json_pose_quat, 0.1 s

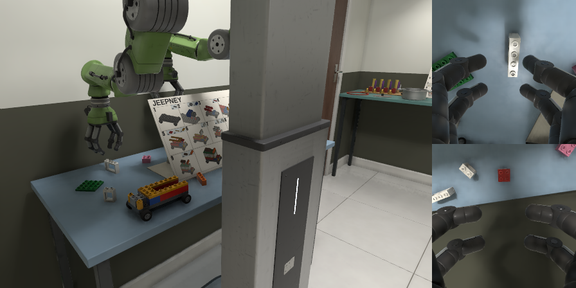R 537 -134 214, 0 0 -100, 13 99 0, 41, tips 18 -28 130, 18 28 130, -18 29 130, -18 -29 130. L 475 177 95, 0 1 -100, 21 -98 -1, 38, tips 19 27 147, 18 -27 147, -18 -27 147, -18 27 147. Base. Camera -461 535 413, 69 -66 -31, -69 -72 0
{"right": {"position": [0.537, -0.134, 0.214], "rotation": [0.002, -0.064, -0.998, 0.001], "gripper": 0.041, "thumb": [0.018, -0.028, 0.130], "index": [0.018, 0.028, 0.130], "middle": [-0.018, 0.029, 0.130], "ring": [-0.018, -0.029, 0.130]}, "left": {"position": [0.475, 0.177, 0.095], "rotation": [0.003, -0.995, -0.104, 0.000], "gripper": 0.038, "thumb": [0.019, 0.027, 0.147], "index": [0.018, -0.027, 0.147], "middle": [-0.018, -0.027, 0.147], "ring": [-0.018, 0.027, 0.147]}, "base": [0.000, 0.000, 0.000]}

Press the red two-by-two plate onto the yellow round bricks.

{"right": {"position": [0.538, -0.134, 0.176], "rotation": [-0.002, -0.064, -0.998, 0.000], "gripper": 0.040, "ring": [-0.018, -0.029, 0.131]}, "left": {"position": [0.477, 0.167, 0.087], "rotation": [0.002, -0.995, -0.103, 0.000], "gripper": 0.037, "thumb": [0.019, 0.026, 0.147], "index": [0.018, -0.027, 0.146], "middle": [-0.018, -0.027, 0.146], "ring": [-0.018, 0.026, 0.147]}}
